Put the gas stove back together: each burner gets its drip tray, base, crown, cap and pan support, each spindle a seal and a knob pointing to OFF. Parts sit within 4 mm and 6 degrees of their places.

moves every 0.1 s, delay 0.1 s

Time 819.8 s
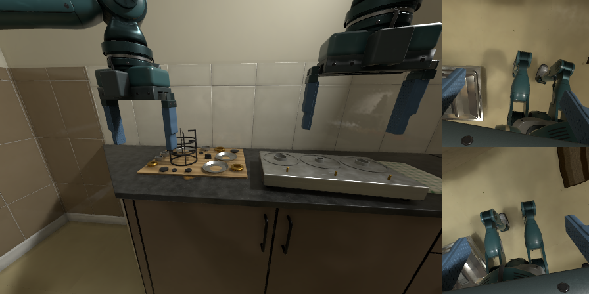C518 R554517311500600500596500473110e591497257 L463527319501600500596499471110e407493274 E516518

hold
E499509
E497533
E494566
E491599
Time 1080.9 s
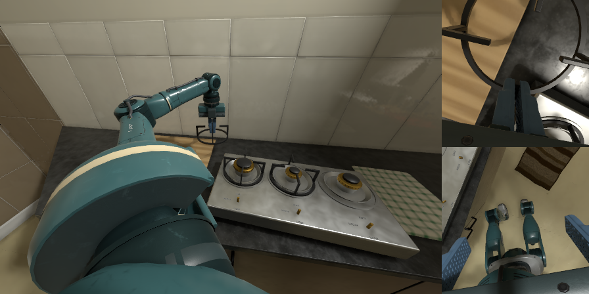C534 R596511249500600500550500413110e586491184 L492588401501600499600499503004e441547349 E560534

L543491490501503500500
L539491489
L524493492500501499500
L508497497
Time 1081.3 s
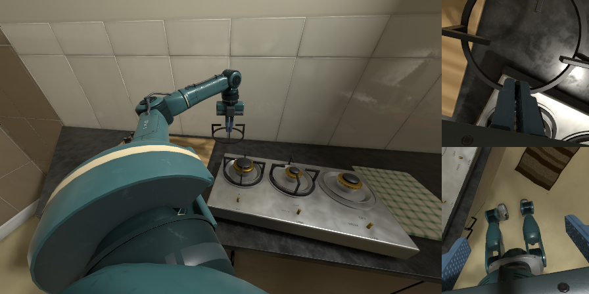C534 R596511249500600500550500413110e586491184 L511584398501600500600499500004e453547354 E560534

hold
hold
L517495494501501501500
L535492487501502501500e524494505
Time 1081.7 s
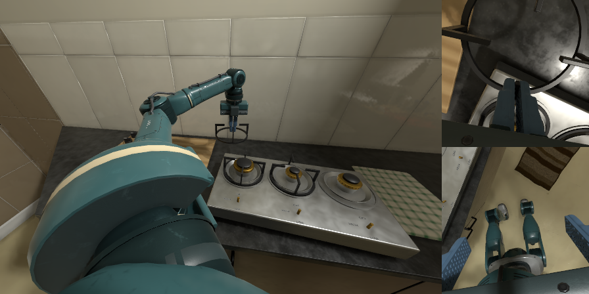C534 R596511249500600500550500413110e586491184 L513584397502600499600498499004e454546354 E560534

L543490485501503500500
L542490486500503499500
L541491484500503499500
L541492482500503500500
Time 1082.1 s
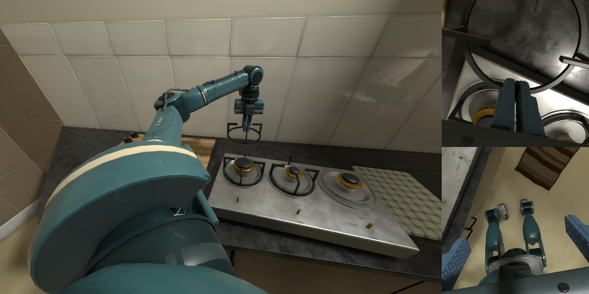C534 R596512249500600500550500413110e586491185 L527581392501600500600499496004e466544357 E560534

L539493479501503500500
L537495476501503500500
L535496474500503500500
L534496473500503500500e527495498
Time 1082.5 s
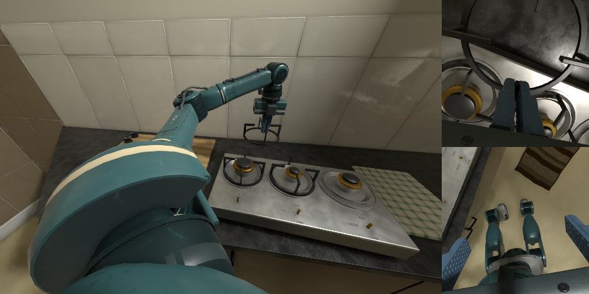C534 R596512249500600500550500413110e586491184 L546578382501600500600499491004e479543357 E560534

L536496473500503499500e527494496
L537497472500503499500e531495495
L536497472501503500500e531497493
L536497472501503500500e531496491
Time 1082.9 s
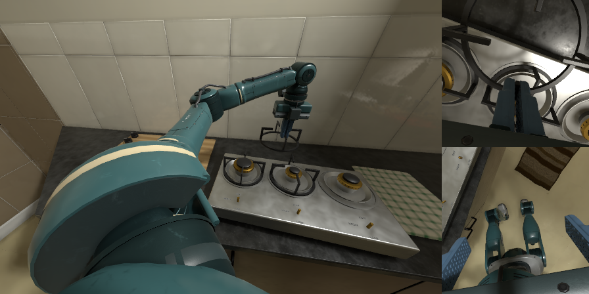C534 R596512249500600500550500413110e586491184 L562577370501600499599499487004e492542356 E560534

L534497472500503500500e531497490
L533495472500503499500e530496489
L531497471e528496488
L528499471501502500500
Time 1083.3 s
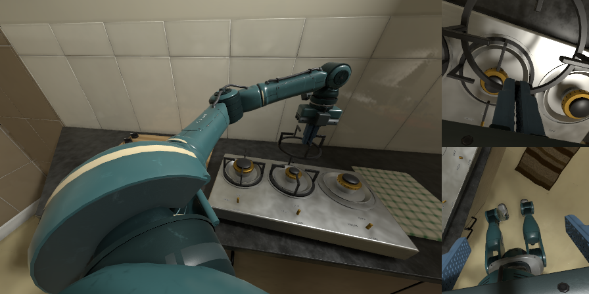C534 R596512250500600500550500413110e586491184 L577576358501600499598499482004e506540351 E560534

L527499471
L526500471500502499500
L526501471500502499500
L526502471501502500500
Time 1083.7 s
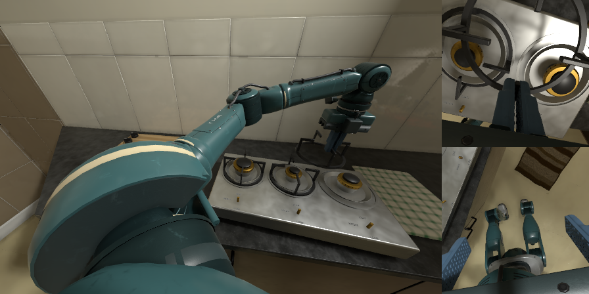C534 R596511249500600500550500413110e586491185 L589576345501600499598499480004e517539345 E560534

L525501472501502500500
L525501474500502500500
L524502476500502499500e522496480
L522505478501502499500e521497480
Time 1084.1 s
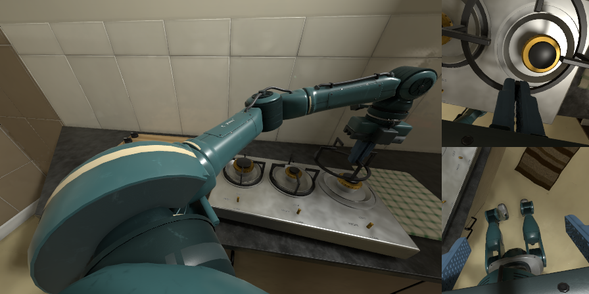C534 R596511249500600500550500413110e586491185 L600576333501600499597499477004e528539337 E560534

L515510485e513503487
L507517492500501500500e506508495
L503521498e501510500
L501523500e500511502
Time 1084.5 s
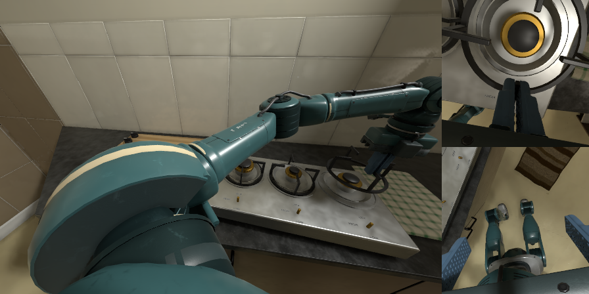C534 R596511249500600500550500413110e586491185 L607581326501600499597499475004e534540331 E560534

L500520501
L499516501
L499513501
L500510500
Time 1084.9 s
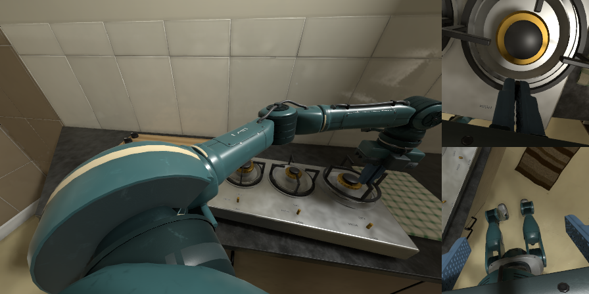C534 R596512249500600500550500413110e586491184 L607591326501600499597499474004e534545332 E560534

L500507499
L500505499
L500503499
L500501500
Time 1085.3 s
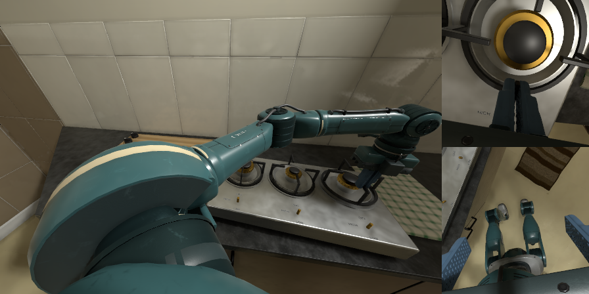C534 R596512249500600500550500413110e586491184 L607595326501600499597499474004e534547332 E560534

hold
L500499500
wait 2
L500500500
L500501501
L500501501
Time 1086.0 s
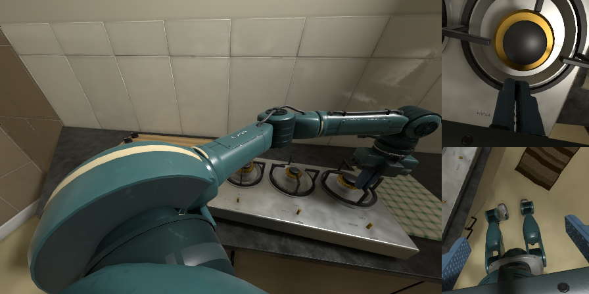C534 R596512249500600500550500413110e586491184 L607596326501600499597499474004e534548332 E560534

L500501500
L500501500
L500501500
L500501500
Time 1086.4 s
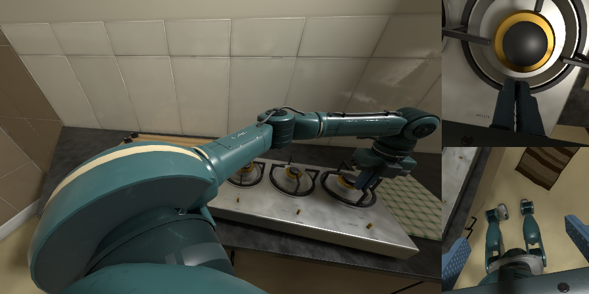C534 R596512249500600500550500413110e586491184 L607596326501600499597499474004e534548332 E560534

L500501500
L500501500
L500501500
L500501500
